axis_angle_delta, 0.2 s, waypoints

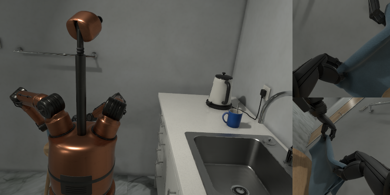R 567 178 618, 26 42 -87, 47 73 50, 5, tips 18 33 103, 18 51 106, 4 49 104, -11 45 103. L 553 349 618, 60 10 -79, -79 -12 -61, 6, tips 11 -33 103, 18 -51 105, 3 -51 105, -10 -47 103. Camera -1311 -255 1590, 93 -6 -35, -4 -100 7

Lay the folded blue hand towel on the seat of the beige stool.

right position: 1.0 0.2 -2.7; rotation: -0.62 -0.47 -0.62 0.8; gripper: 0.0; thumb: -0.4 1.2 -0.5; index: 0.0 -1.1 -0.4; middle: -0.1 -0.2 -0.1; ring: 0.0 0.1 0.0
left position: 0.9 0.2 -2.4; gripper: 0.0; thumb: 0.4 -1.3 -0.5; index: -0.1 1.0 -0.4; middle: 0.0 0.5 -0.2; ring: 0.0 0.2 -0.1
